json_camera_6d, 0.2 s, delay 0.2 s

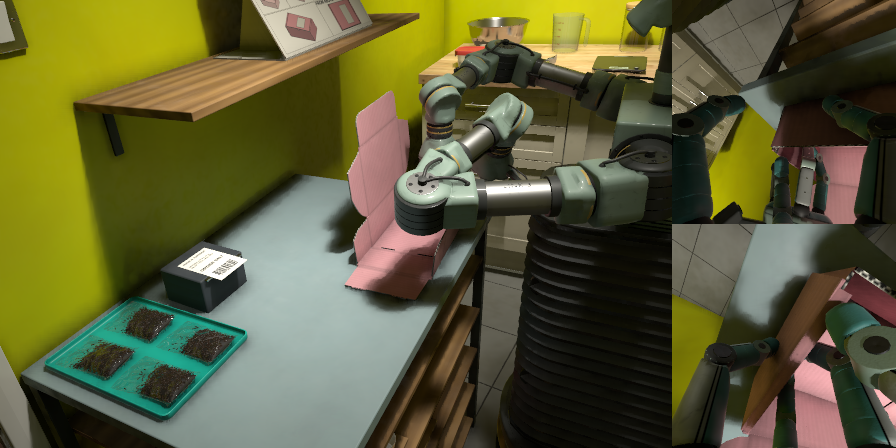R 253 -76 1303, 8 88 47, -48 45 -75, 3, tips 0 -13 144, 6 5 141, -4 6 141. L 336 -73 1222, 1 57 82, -40 76 -51, 91, tips 0 52 146, 45 -26 146, -47 -31 146. Base. Camera 1413, -8 -88 -48
{"right": {"position": [0.253, -0.076, 1.303], "rotation": [0.871, 0.170, -0.461, -0.485, 0.448, -0.751], "gripper": 0.003, "thumb": [0.000, -0.013, 0.144], "index": [0.006, 0.005, 0.141], "middle": [-0.004, 0.006, 0.141]}, "left": {"position": [0.336, -0.073, 1.222], "rotation": [0.915, 0.327, -0.238, -0.404, 0.758, -0.513], "gripper": 0.091, "thumb": [0.000, 0.052, 0.146], "index": [0.045, -0.026, 0.146], "middle": [-0.047, -0.031, 0.146]}, "base": [0.000, 0.000, 0.000]}

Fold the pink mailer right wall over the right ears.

{"right": {"position": [0.254, -0.076, 1.303], "rotation": [0.870, 0.166, -0.464, -0.486, 0.449, -0.750], "gripper": 0.000, "thumb": [0.001, 0.001, 0.136], "index": [-0.007, -0.004, 0.131], "middle": [0.009, -0.005, 0.130]}, "left": {"position": [0.337, -0.061, 1.226], "rotation": [0.921, 0.282, -0.269, -0.388, 0.739, -0.552], "gripper": 0.075, "thumb": [0.000, 0.052, 0.146], "index": [0.045, -0.026, 0.146], "middle": [-0.038, -0.008, 0.147]}, "base": [0.000, 0.000, 0.000]}
